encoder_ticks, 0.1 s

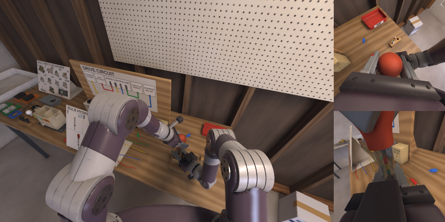R joints 0 45 65 84 -38 -92 -8, 455 -54 146, 78 61 -15, 62 -79 0, 33. L joints -22 23 23 106 94 29 45, 442 -81 262, 22 -61 -76, -94 -33 0, 55. Torso joints 803. Base. Camera 25 -1 882, 72 0 -70, 0 -100 0
2052,2559,2788,3000,1615,1001,1952,33,1799,2313,2308,3259,3116,2380,2557,55,803,0,0,2048

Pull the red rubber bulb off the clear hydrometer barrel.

2053,2560,2789,2998,1614,999,1951,0,1801,2301,2276,3277,3065,2380,2612,46,803,0,0,2048
